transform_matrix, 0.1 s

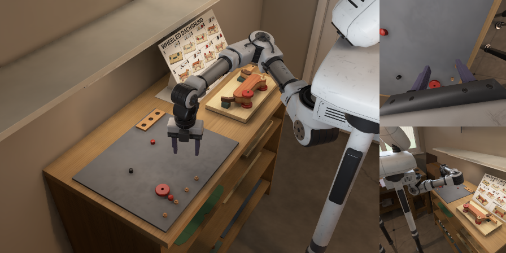R 602 146 92, 0 0 -100, -91 -41 0, 62. Base. Camera 88 900 956, 42 -64 -64, -84 -54 -1
matrix: 0.415 -0.910 -0.003 0.602 -0.910 -0.415 0.000 0.146 -0.001 0.003 -1.000 0.092; gripper: 0.062
base: 0.000 0.000 0.000

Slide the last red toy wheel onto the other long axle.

matrix: 0.473 -0.881 0.001 0.603 -0.881 -0.473 0.000 0.210 0.000 -0.001 -1.000 0.085
